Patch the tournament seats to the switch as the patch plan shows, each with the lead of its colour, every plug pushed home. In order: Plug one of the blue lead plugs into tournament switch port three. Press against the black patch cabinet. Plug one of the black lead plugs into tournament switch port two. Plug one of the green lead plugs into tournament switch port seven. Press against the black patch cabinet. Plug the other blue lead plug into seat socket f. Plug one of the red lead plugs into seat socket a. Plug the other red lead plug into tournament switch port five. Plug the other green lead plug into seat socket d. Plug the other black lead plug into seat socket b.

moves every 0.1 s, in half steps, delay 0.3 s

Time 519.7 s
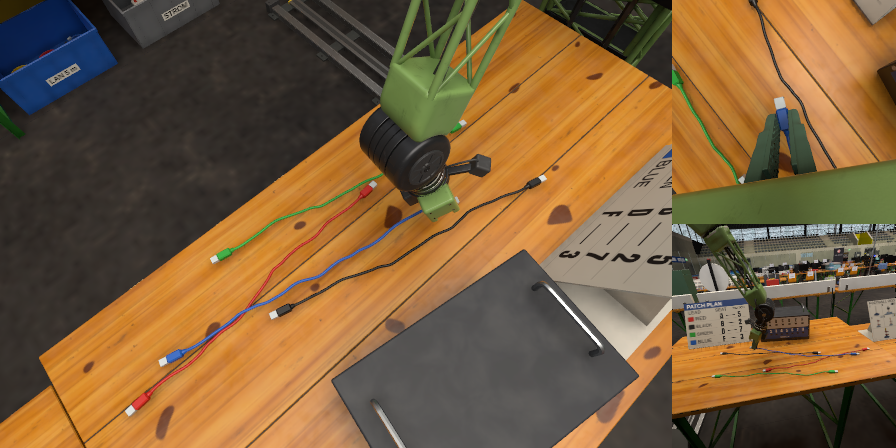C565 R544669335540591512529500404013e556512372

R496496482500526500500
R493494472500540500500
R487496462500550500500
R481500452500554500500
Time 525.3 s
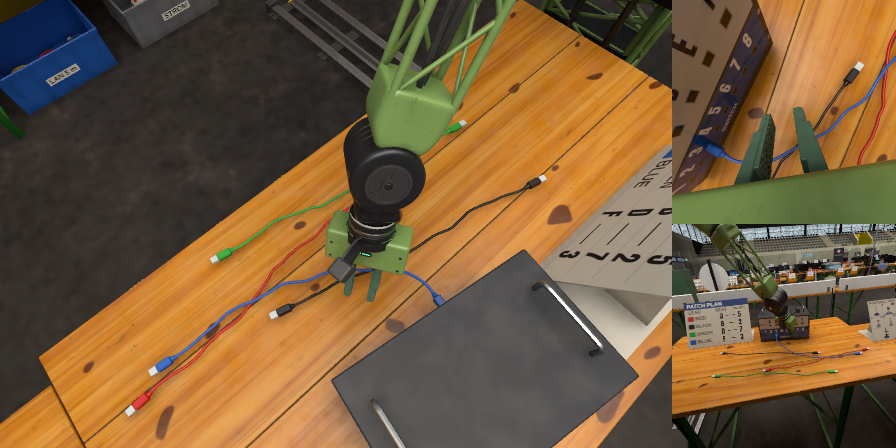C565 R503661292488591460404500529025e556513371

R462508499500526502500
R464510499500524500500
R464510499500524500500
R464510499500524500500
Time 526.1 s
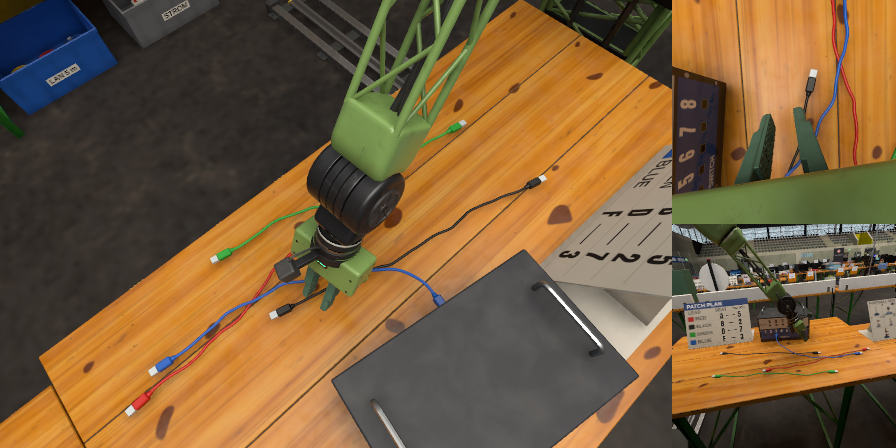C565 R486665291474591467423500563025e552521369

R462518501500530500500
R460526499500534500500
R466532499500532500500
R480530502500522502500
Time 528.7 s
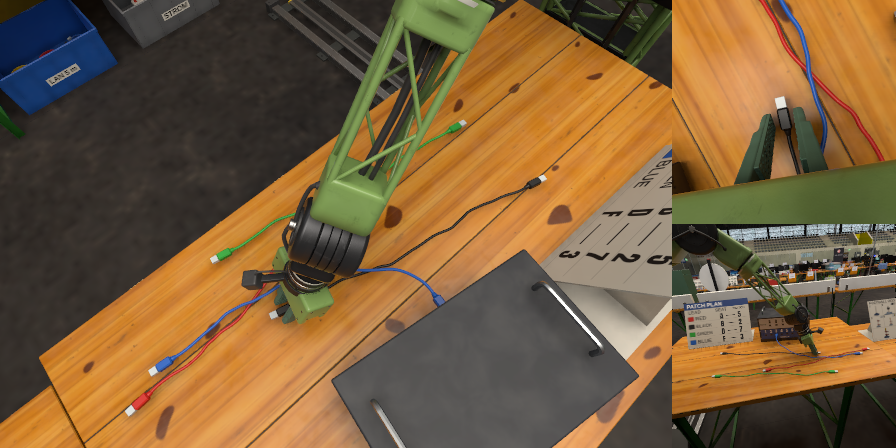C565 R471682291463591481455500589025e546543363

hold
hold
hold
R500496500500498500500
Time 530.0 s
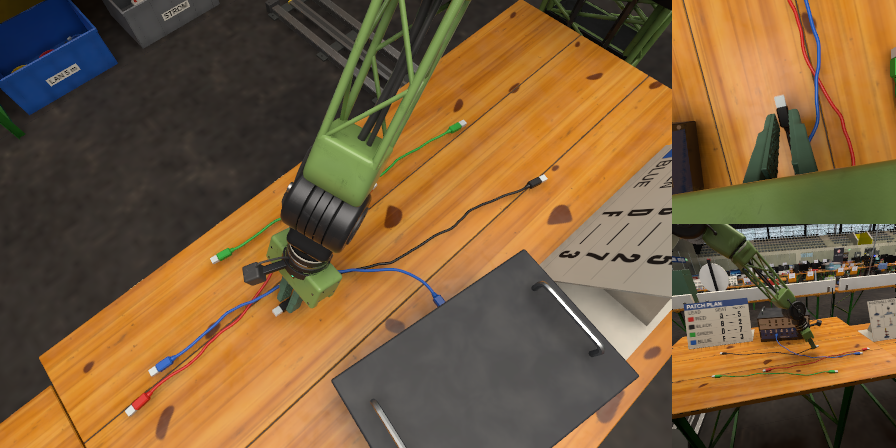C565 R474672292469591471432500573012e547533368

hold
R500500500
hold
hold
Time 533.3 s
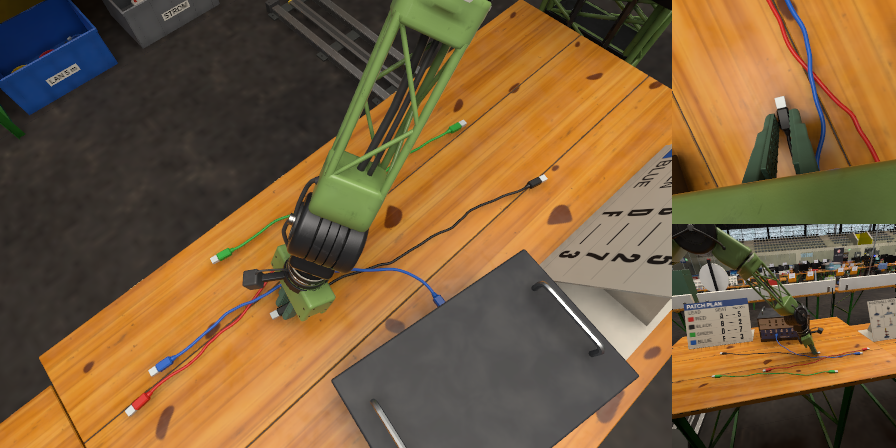C565 R471682291464591479450500587014e546542364

R502492498500494500500
R504478498500482500500
R508468500500474500500
R514466502500472500500
R518468504500472500500
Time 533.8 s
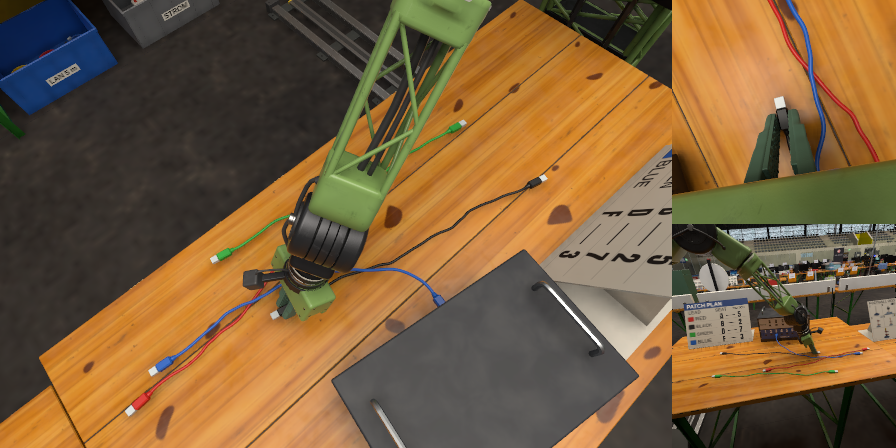C565 R471682291464591478449500586013e546542364

R520466504500472500500
R524466505500474500500
R524470505500476498500
R514482502500486498500
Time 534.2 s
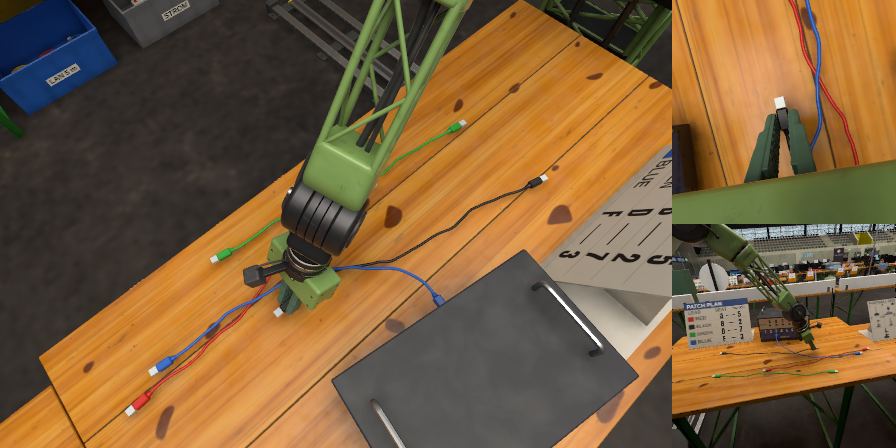C565 R474675292469591472432500574013e546534368

R504496502
hold
hold
hold
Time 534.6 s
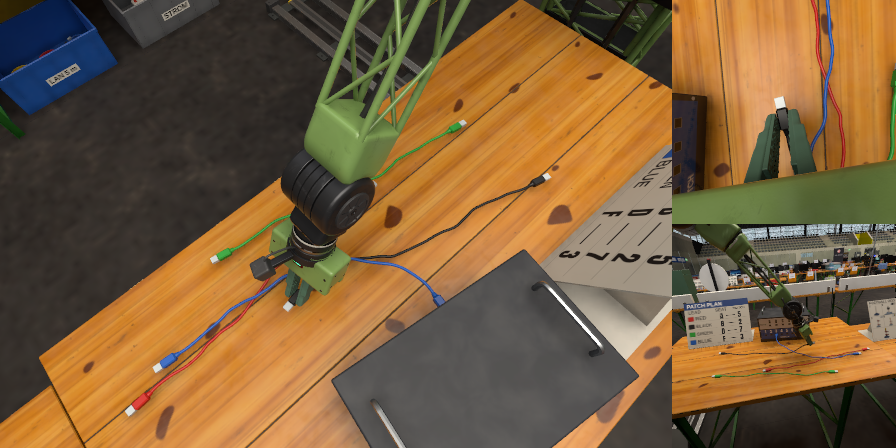C565 R478669293474591467422500562013e547527371

R502498500500498500500
R516486504500488500500
R532474507500478500500
R542470509500474500500
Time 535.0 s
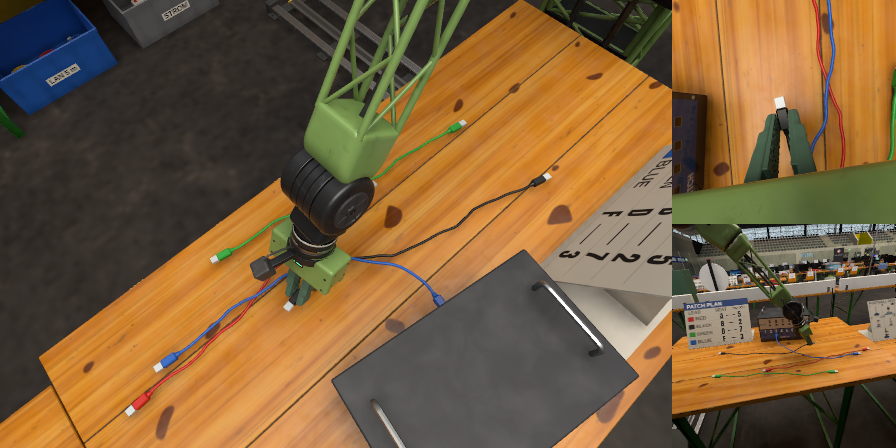C565 R478669293474591467421500562013e547527371

R544476509500474500500
R544478509500472500500
R548478511500470498500
R556482511500468498500
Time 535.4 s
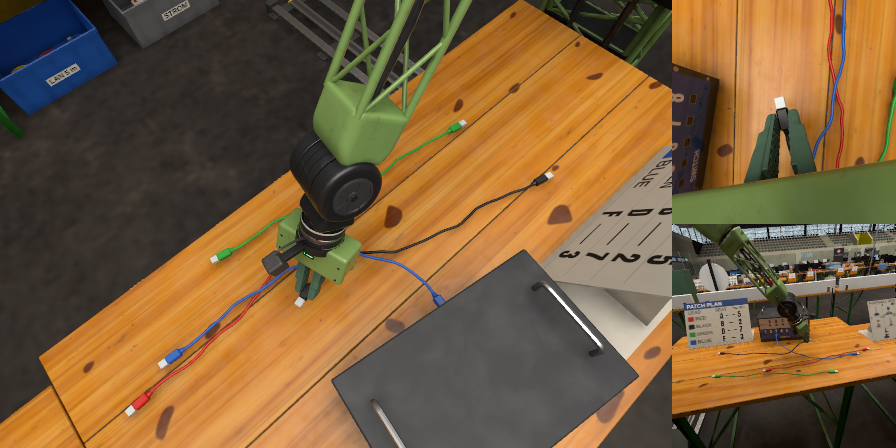C565 R484664294479591464414500551013e549521373

R566484514502466500500
R574486516502462500500
R584492516500456498500
R592500516500452498500
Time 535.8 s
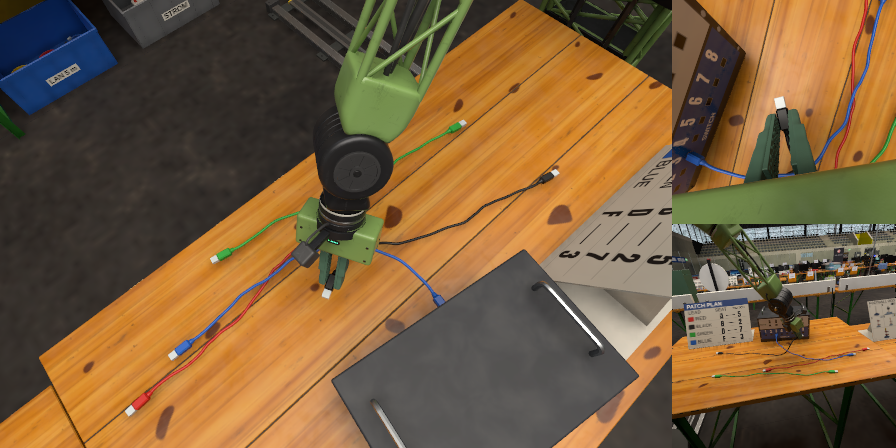C565 R494660296487591459405500530013e551513375

R598512516500450500500
R600520516500448500500
R596532514500446498500
R590542508502448498500
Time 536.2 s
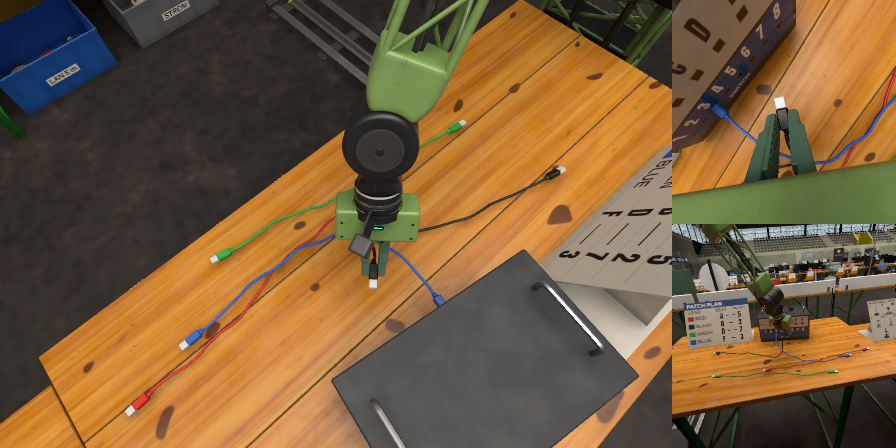C565 R512658300500591458400500499013e556507376

R574544498502454500500
R556536489500464500500
R536522485500478498500
R520508482
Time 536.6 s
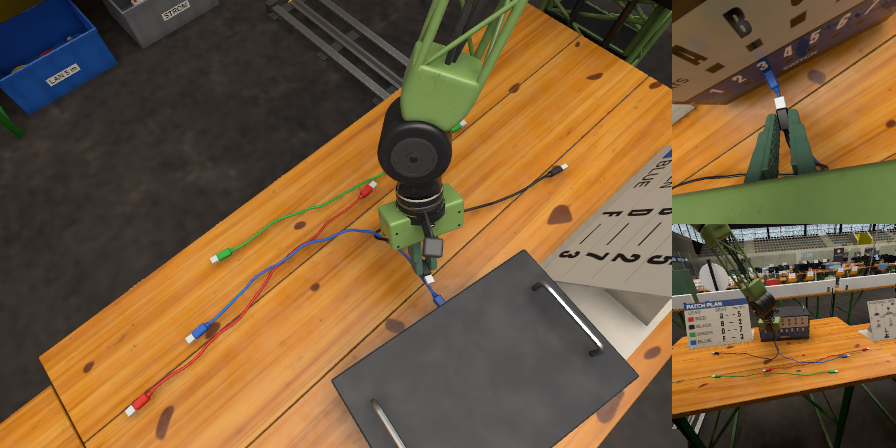C565 R533664302516591461408500461013e560508372

R508500486
R504500494
R500502498
hold
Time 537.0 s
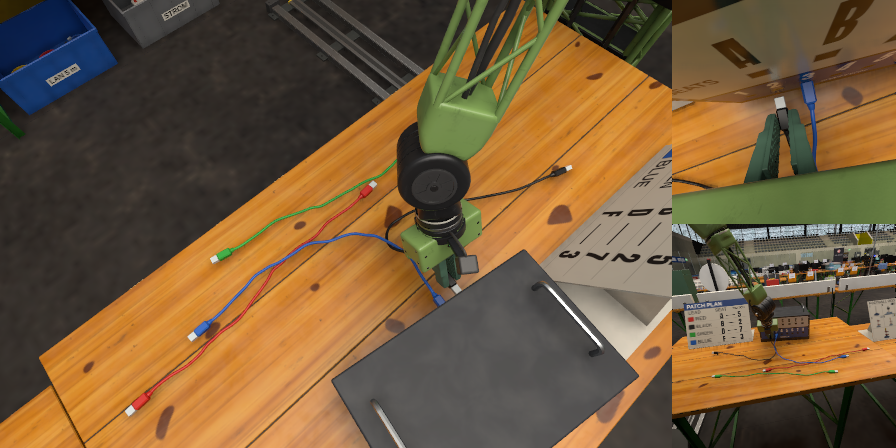C565 R542670299524591465417500445013e562513367

hold
hold
hold
hold
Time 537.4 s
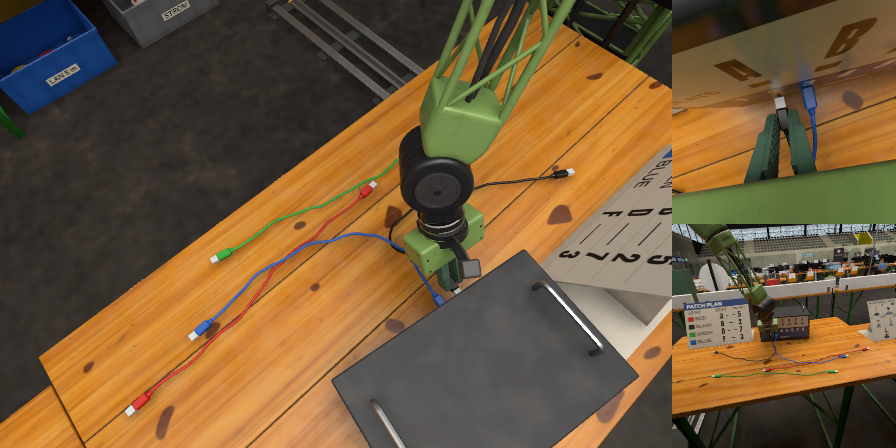C565 R542670298523591465417500445013e562513366

hold
hold
R502502498
R504502498
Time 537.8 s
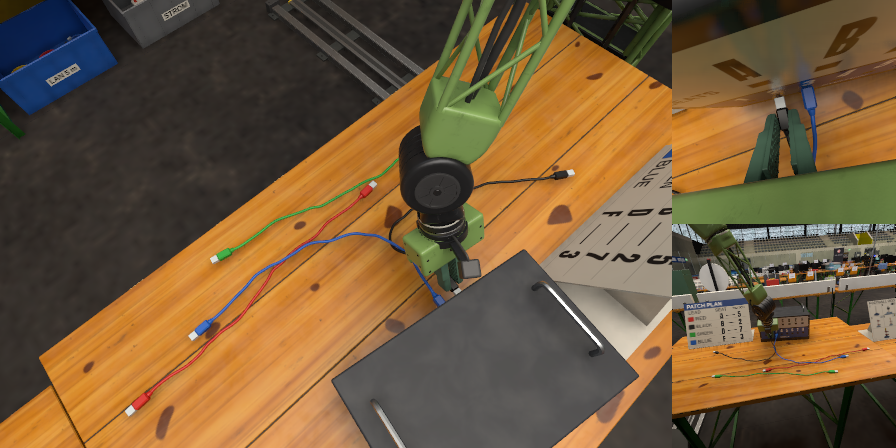C565 R542670298523591465417500445013e562513366

R506502494
R508500490
R510500486
R510500484
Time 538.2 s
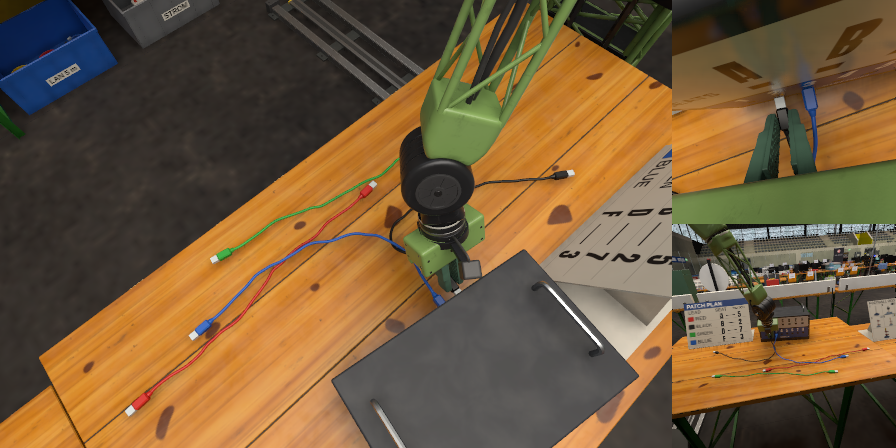C565 R543670298523591465417500445013e563513366

R510500482
R510500484
R508500486
hold
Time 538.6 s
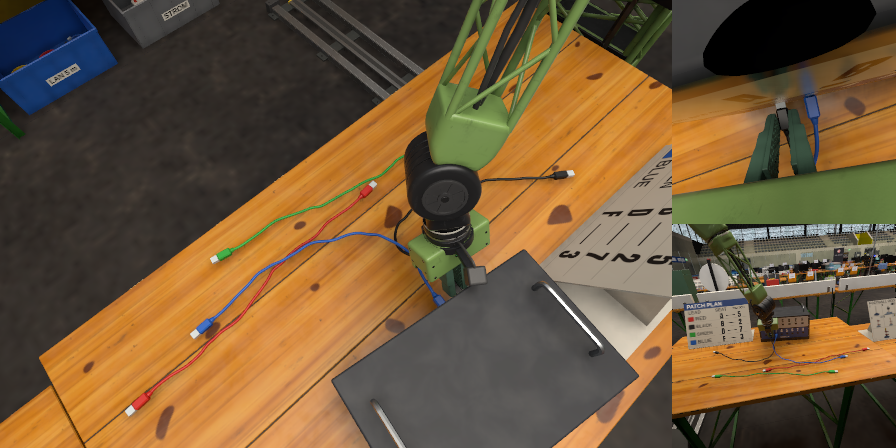C565 R544670296523591465416500445013e564514365

R502500496
R500500500
hold
hold
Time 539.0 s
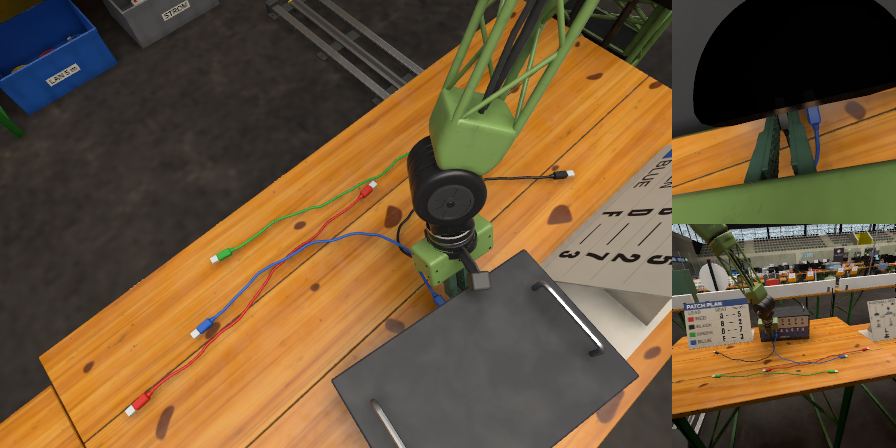C565 R545670295523591466416500445013e565514364

R504500498500500500514
R504500498500500500512
hold
hold
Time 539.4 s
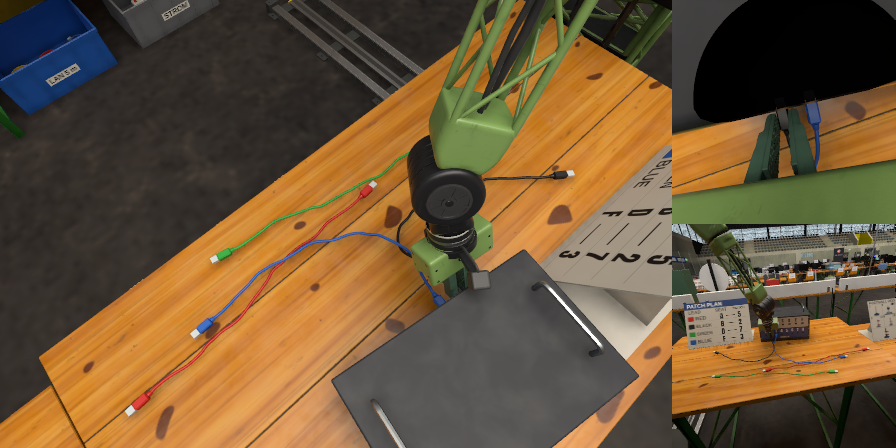C565 R545670295523591465416500445013e565514364

R496492504
R490474510
R470462517500512500500
R437462520500530500500
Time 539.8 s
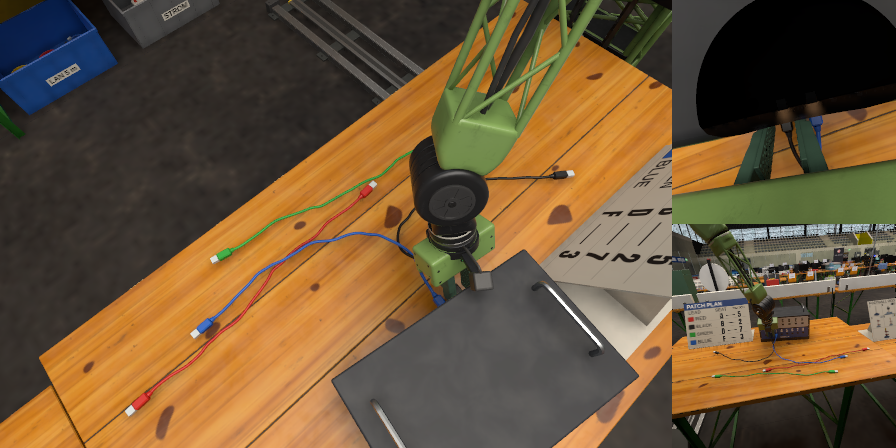C565 R545670294523591465416500445025e565514364

R407470524500542500500
R385482527500548500500
R375490529500552500500
R369496529500554500500
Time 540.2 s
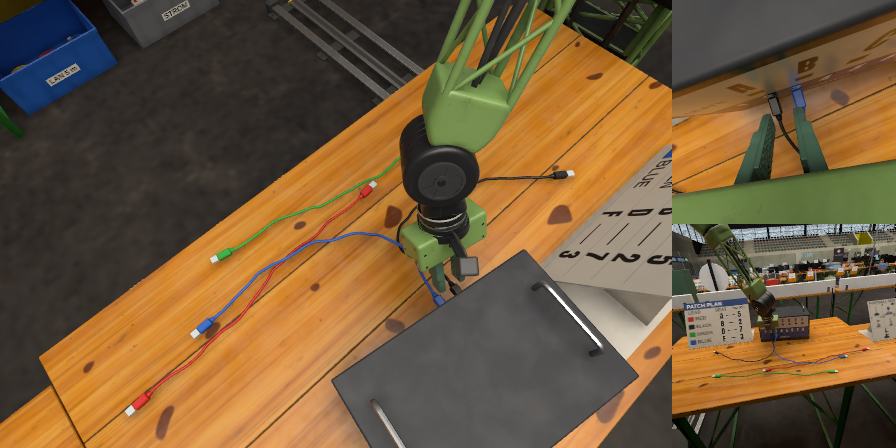C565 R538663298519591463411500454025e563509369

R367500527500554502500
R367508527500554502500
R375510525500550502500
R387510519500544502500
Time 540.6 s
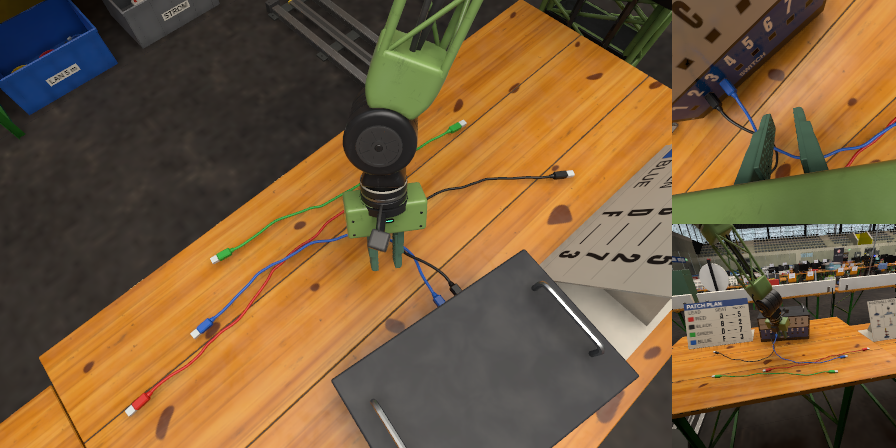C565 R511660304504591458400501491025e553508378

R400508516500540502500
R410512514500538500500
R420514514500534500500
R426512514500532502500
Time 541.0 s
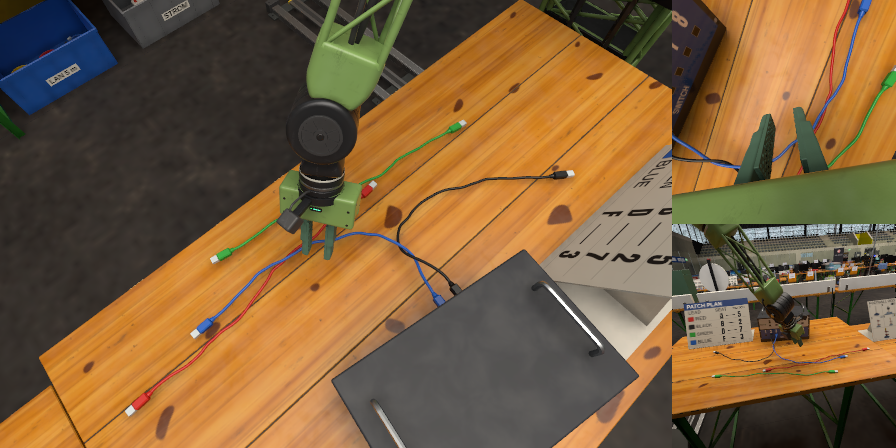C565 R484662310488591460404500529025e543514383

R426514514500532502500
R426516512500530502500
R428518512500530502500
R432518514500532502500
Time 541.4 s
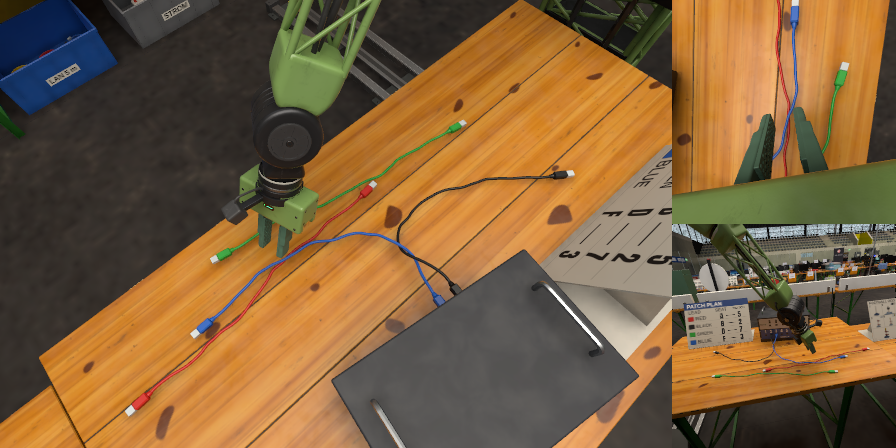C565 R466665313479591465415501553025e537521385

R442520513500532500500
R454526511500532500500
R464526507500528502500
R480526504500520502500
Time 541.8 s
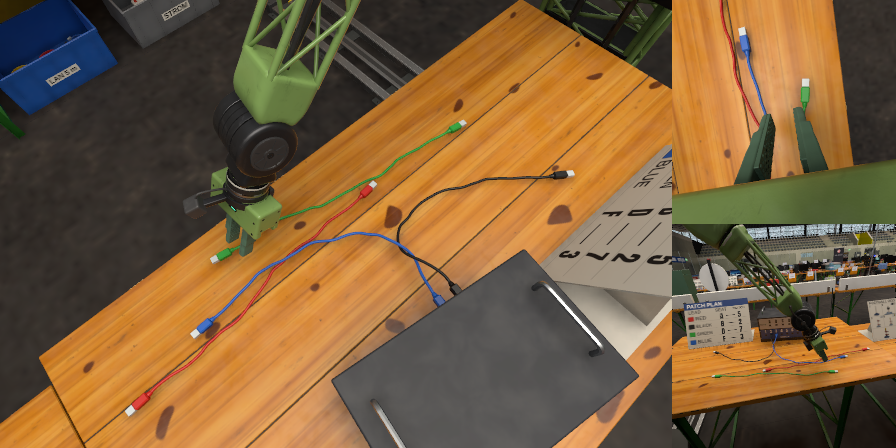C565 R450668316470591471430500571025e531529386

R496522500500512500500
R500512498
R500506500
hold
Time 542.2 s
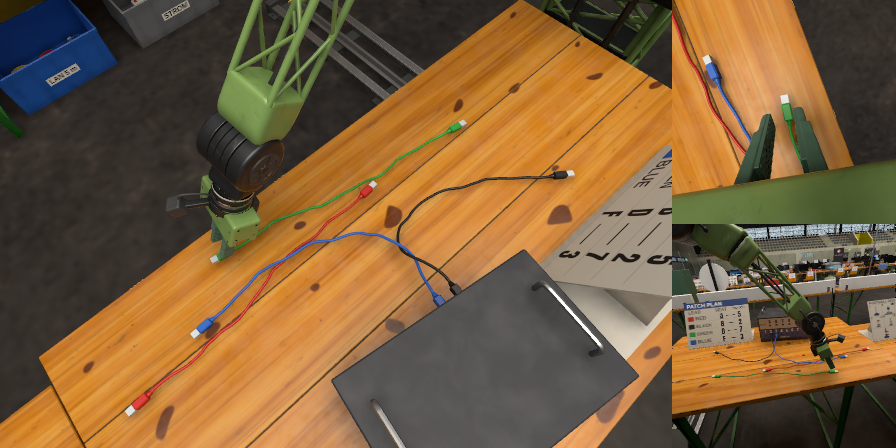C565 R443674318465591477445500584025e528537384

hold
hold
R496510500
R492522500
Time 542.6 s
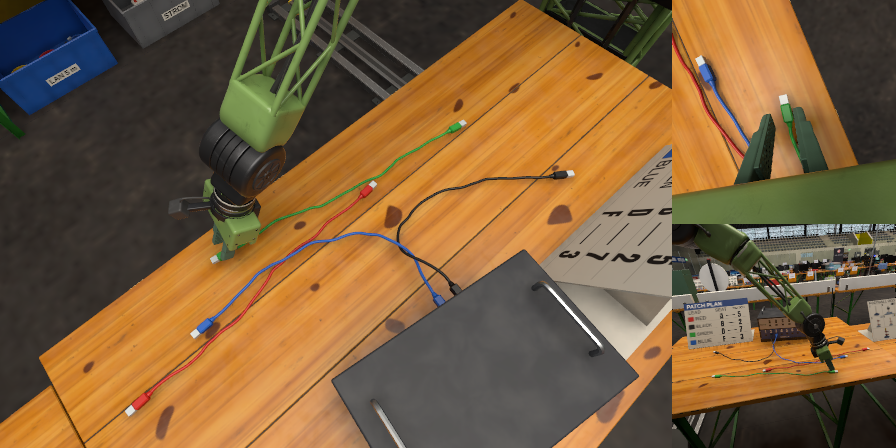C565 R442676317465591478447500585025e528539384

R494528500
R496524500
R498516500
R500512500
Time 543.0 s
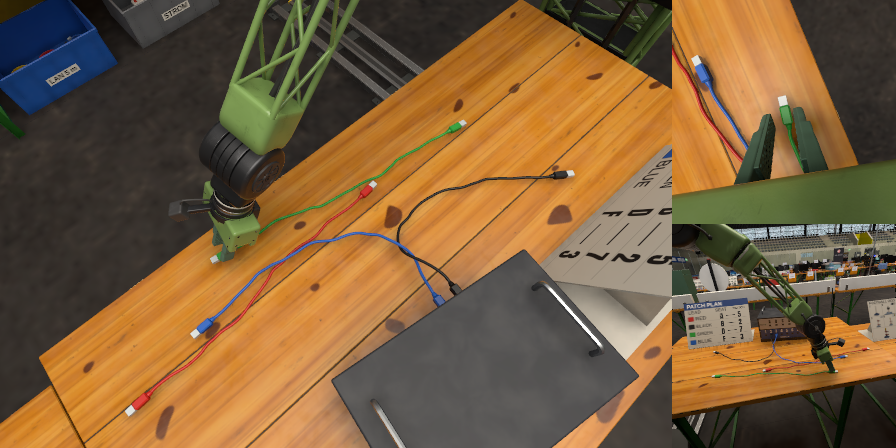C565 R442678317465591478447500585025e527541384

hold
hold
hold
R500500500500500500481
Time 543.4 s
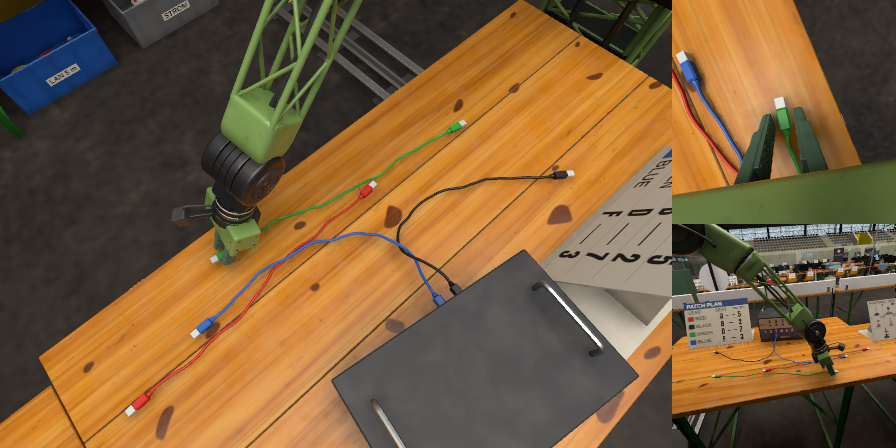C565 R441682317465591478447500585025e526544383

hold
hold
hold
R500498500500498500500
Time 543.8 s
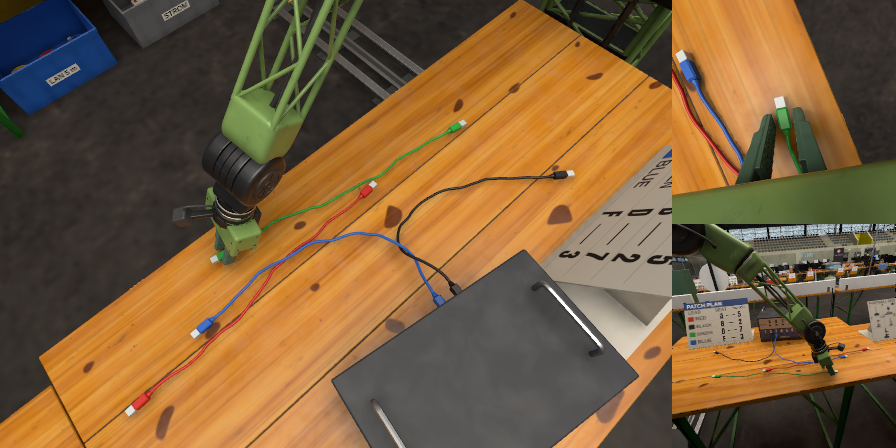C565 R441682317465591478447500585019e526544383

R500486498500488500500
R504474496500476500500
R516472490500470500500
R526476485498468500500
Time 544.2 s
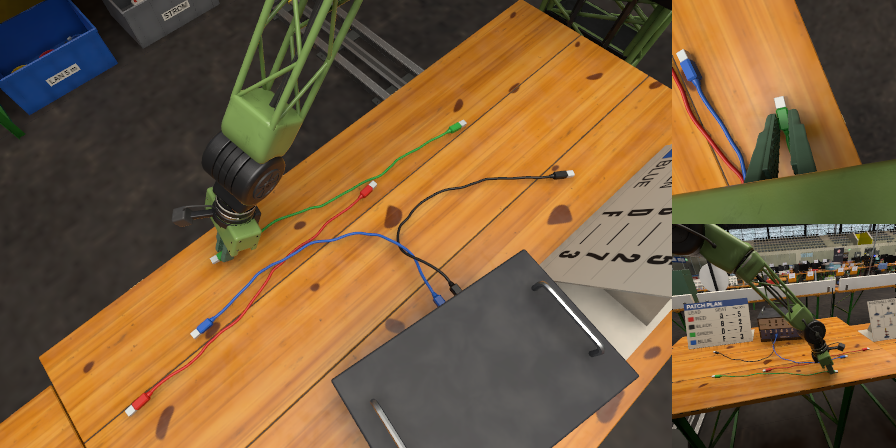C565 R441682317465591477445500584013e526544383

R532478481498468500500
R534482481500470500500
R535486479500474500500
R522492485500484500500
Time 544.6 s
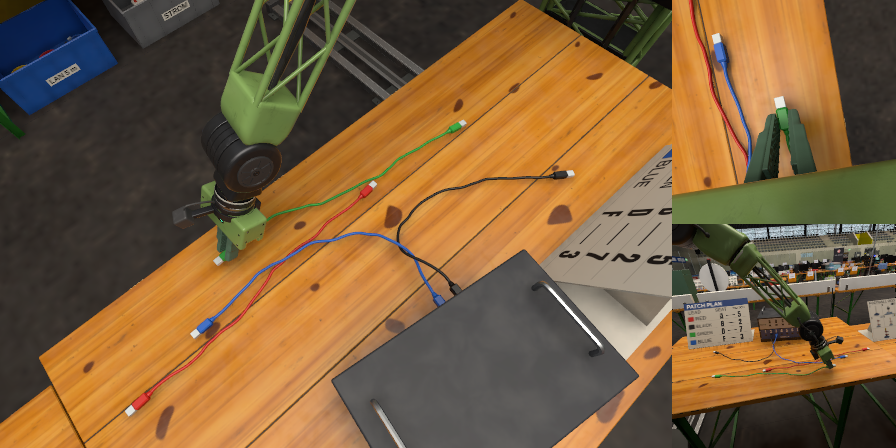C565 R445676315471591470428500570013e527539385

R508496496
R500500500500498498500
hold
R500500500
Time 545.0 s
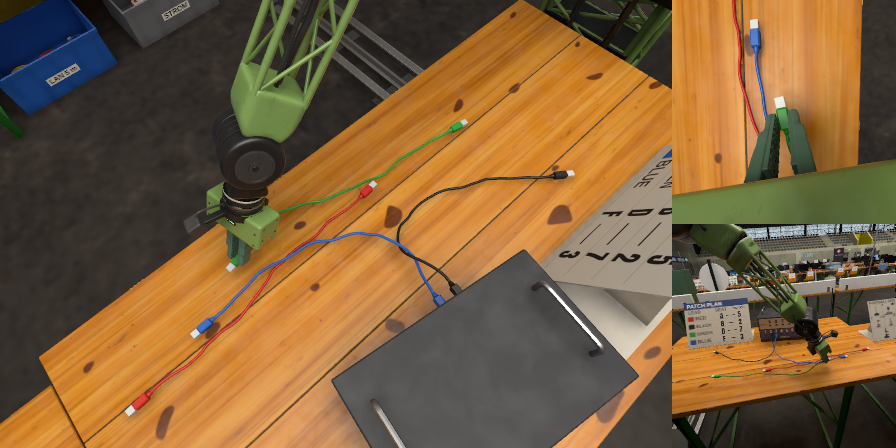C565 R451674311475591465418500558013e529535385

R504500500500498500500
R518496490500490500500
R536492481500478500500
R555490469500466500500
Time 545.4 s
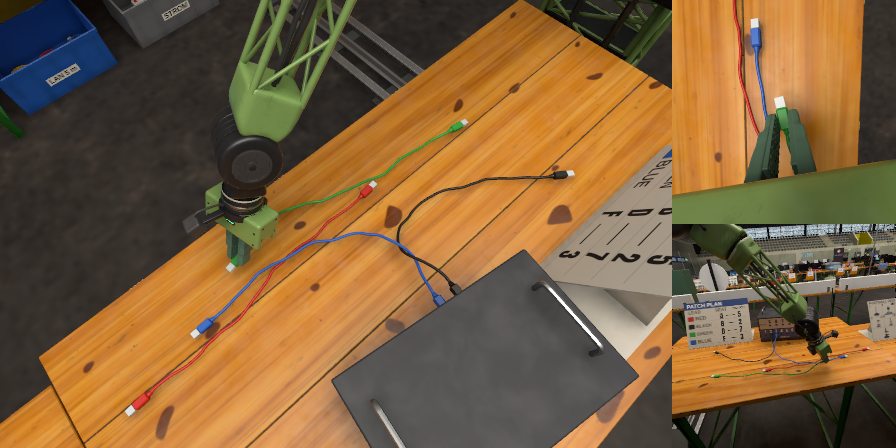C565 R451674311476591465418501557013e529536385

R569492462500458500500
R577492456500452500500
R581490452500450500500
R579490454500450500500
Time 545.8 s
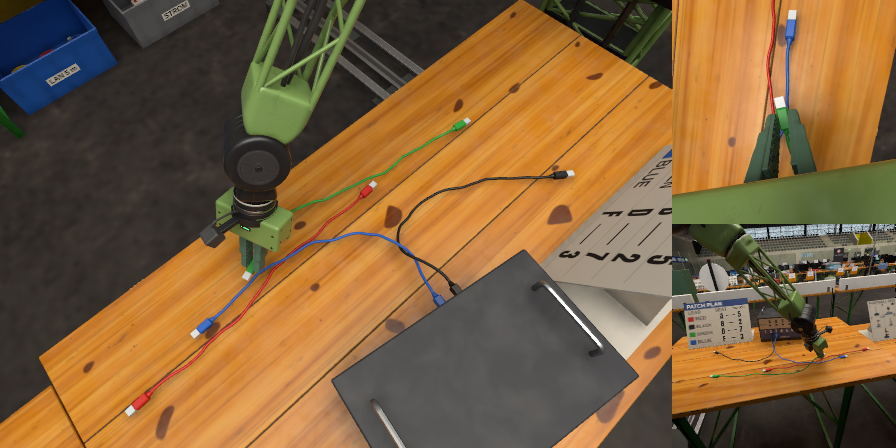C565 R460672306483591461408500540013e531533383

R579492454500450498500
R579496452500450498500
R579498452500450500500
R579498452500450500500
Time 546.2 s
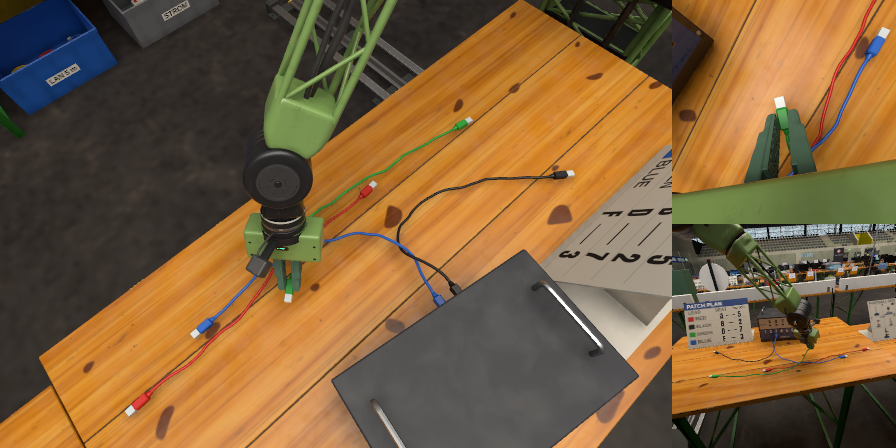C565 R477670296498591458400499503013e537531379

R577498454500450498500
R567502456500456498500
R557504459500464500500
R539502465500476500500
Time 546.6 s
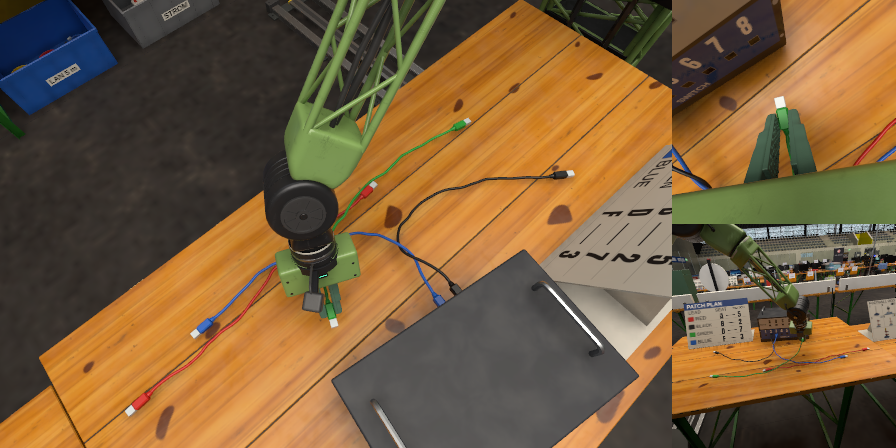C565 R495670285514591461406500466013e543532372

R523500473
R510500484
R504500494
hold
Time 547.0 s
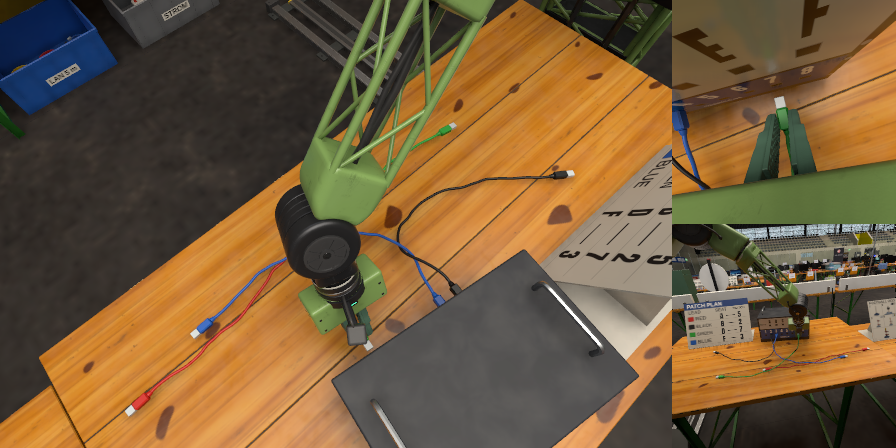C565 R506670277523591465417500445013e548537365

R500500498
hold
hold
hold
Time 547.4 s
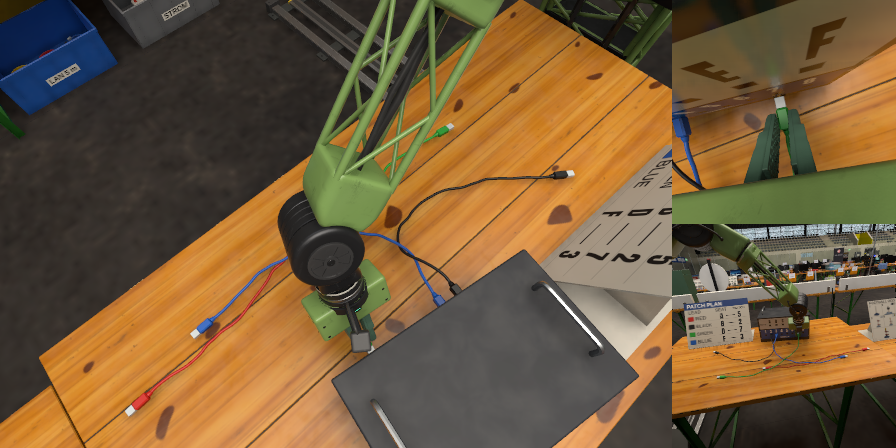C565 R506670276523591465416500445013e548538364

R502500498
R504500494
R506500490
R506500488
R508498486
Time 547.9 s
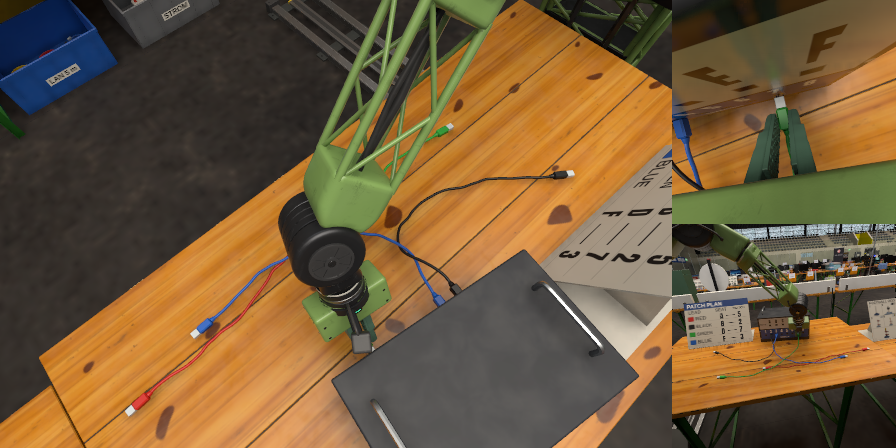C565 R507670275523591465416500445013e549538364

R510500484
R510500482
R508500480
R508500482
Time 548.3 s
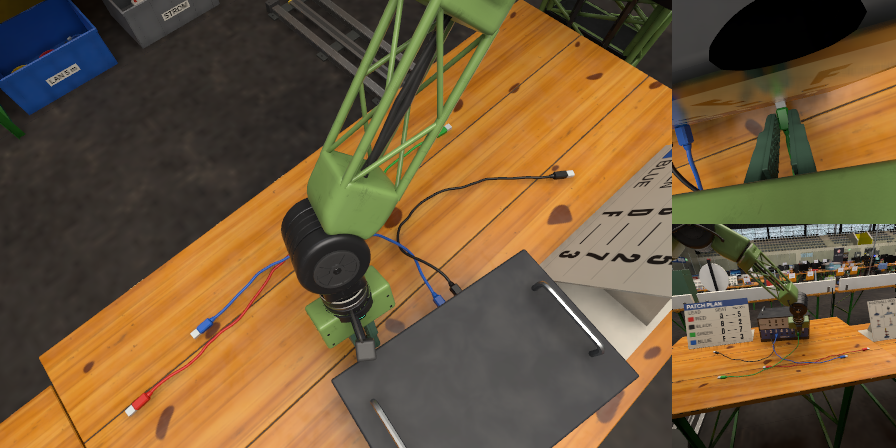C565 R508670273523591466416500445013e550538363

R504500488
R502500492
R500500496
R500500496
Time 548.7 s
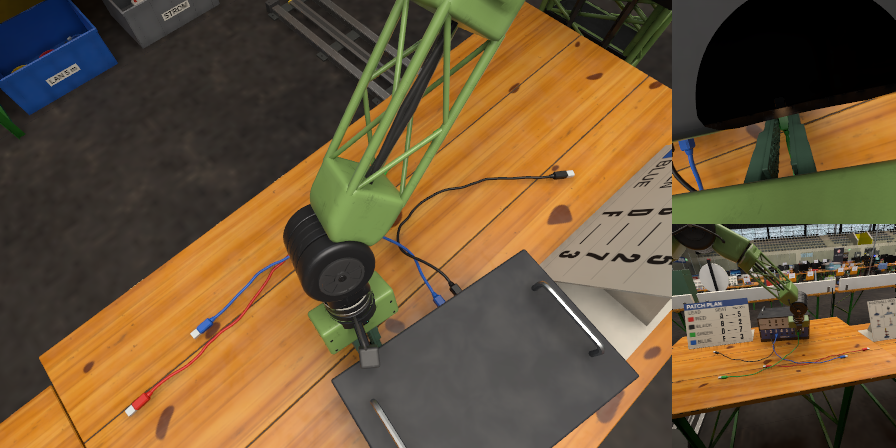C565 R509670272523591467417501445013e551539362

hold
hold
R502500494498500500514
R502500494498500500512
hold
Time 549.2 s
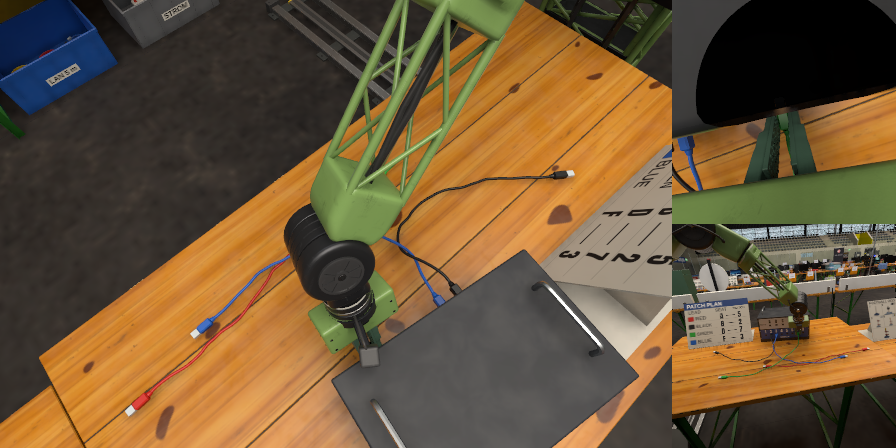C565 R509670272523591466417500445013e551539362

hold
R500502498
hold
R498492502
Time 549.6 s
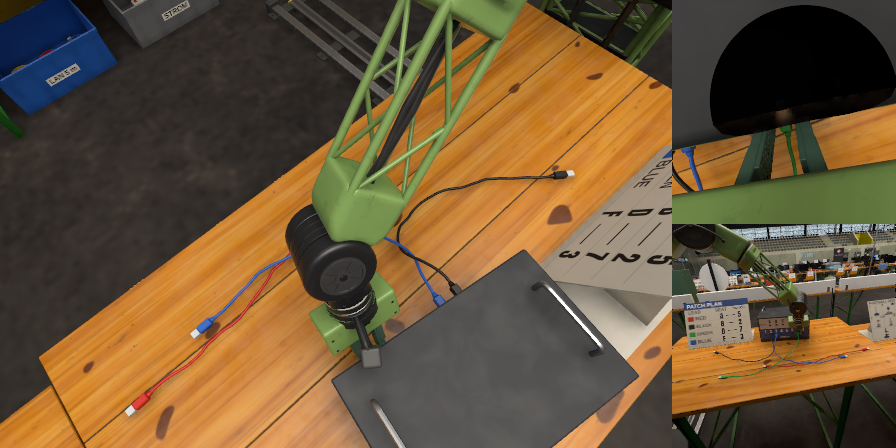C565 R509670271523591465417500445024e551539361

R492476508500502500500
R472464517500514500500
R443460523498532500500
R413468522498548500500
R389482521500558500500
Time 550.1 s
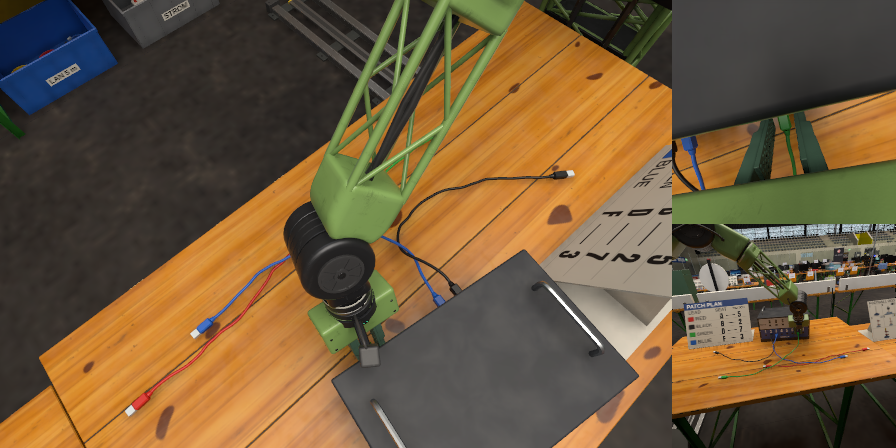C565 R508668272523591465416500445025e551537362

R375494521500562500500
R373502521500562500500
R375510521500560500500
R380520517500558500500
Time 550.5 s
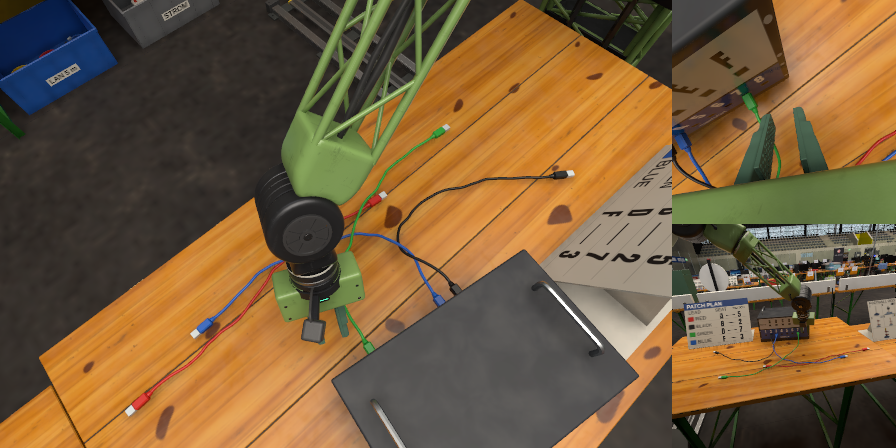C565 R491661277510591459403500476025e545532369

R386524515500556502500
R396526513500554502500
R402528510500552502500
R418536508500550502500
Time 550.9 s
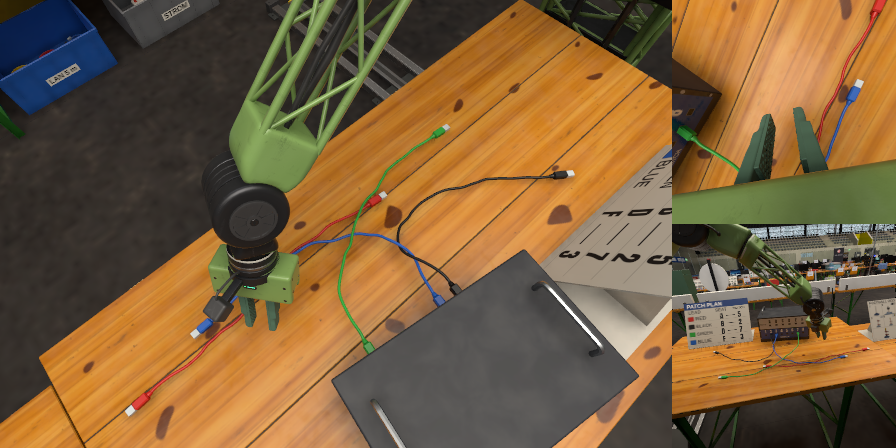C565 R464663281492591459402501521025e537540373

R438540506500548502500
R464536503500536502500
R488530502500520502500
R500520500500508502500
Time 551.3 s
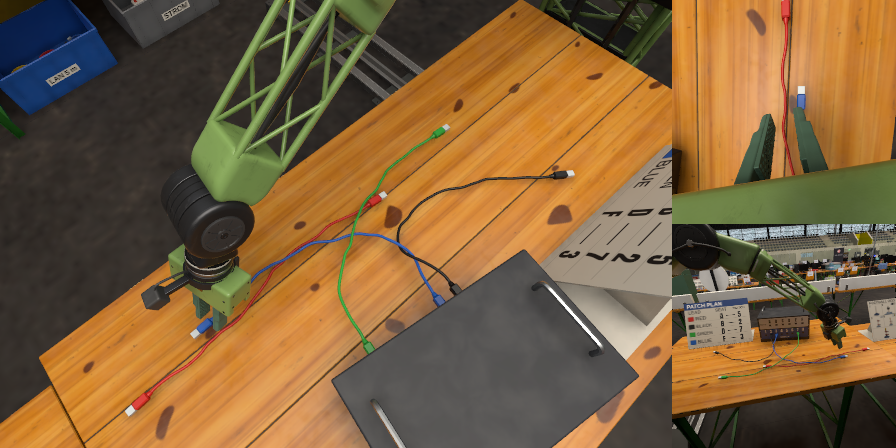C565 R443669284477591465418501557025e531555374

R500508500
hold
hold
hold
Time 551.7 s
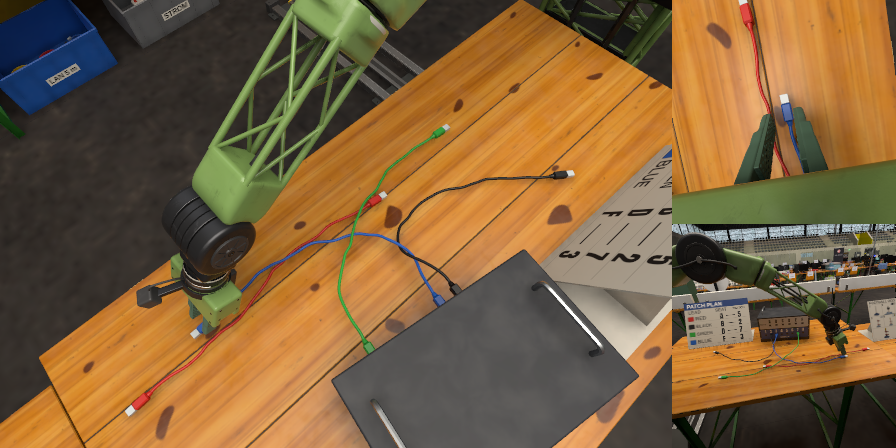C565 R438675284470591470430500571025e530562372

R496512498
R492524498
R492530498
R496524500
